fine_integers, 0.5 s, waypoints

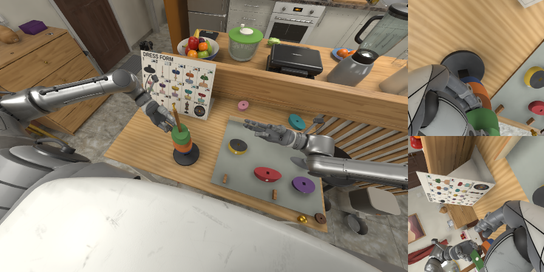R 467 -77 244, -24 84 49, 43 55 -72, 101, tips 9 -7 134, 25 110 135, 7 110 135, -11 44 71. L 390 223 201, -31 -95 -8, -2 -7 100, 19, tips 15 -31 135, 25 -67 137, 7 -67 137, -11 -43 72. Base. Camera 119 22 655, 49 16 -86, 31 -95 0
46693,-7661,24359,-9588,-4532,-2850,10133,914,-737,13357,2509,11008,13534,666,11025,13526,-1068,4353,7137,39039,22296,20059,16327,-2573,-2403,1926,1533,-3135,13486,2501,-6676,13652,693,-6687,13675,-1068,-4340,7159,0,0,0

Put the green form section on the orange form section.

46692,-7666,24375,-9581,-4534,-2852,10121,897,-743,13353,2532,10952,13525,659,11061,13522,-1098,4349,7049,38984,22191,20025,16302,-2568,-2402,3467,1268,-1380,13274,2505,-6604,13658,693,-6593,13677,-1116,-4338,7151,1,-1,1
